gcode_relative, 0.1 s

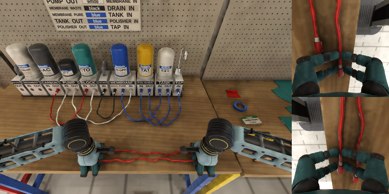R 331 -209 4, 0 0 -100, 100 -1 0, 2, tips 19 -8 109, 19 10 109, -19 14 108, -19 -13 108. L 332 196 2, 0 0 -100, -100 0 0, 2, tips 19 8 109, 19 -9 109, -19 -13 108, -19 13 108. Base. Head 0 45. Camera 134 0 570, 71 0 -71, 0 -100 0

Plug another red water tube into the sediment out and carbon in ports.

T1 G91 G1 X0.9 Y0.0 Z1.0 A0.0 B0.0 C0.0 S0.0
T2 G91 G1 X0.5 Y-0.1 Z1.1 A0.0 B0.0 C0.0 S0.2
